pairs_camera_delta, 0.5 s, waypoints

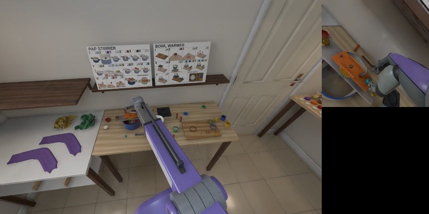R -194 33 1047, 4 70 71, -28 -68 68, 28, tips 14 26 122, 24 69 122, 7 69 123, -8 31 78, -18 32 70. Base. Camera 892, 0 -73 -69

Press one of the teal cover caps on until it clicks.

position x=-4 y=-3 z=+15 rotation rx=-1.0 ry=+0.1 rz=-0.2 grip=-1 thumb thumb_x=+0 thumb_y=+0 thumb_z=+0 index index_x=+0 index_y=+0 index_z=+0 middle middle_x=+0 middle_y=+0 middle_z=+0 ring ring_x=+0 ring_y=+0 ring_z=-1 little little_x=+0 little_y=+0 little_z=+1
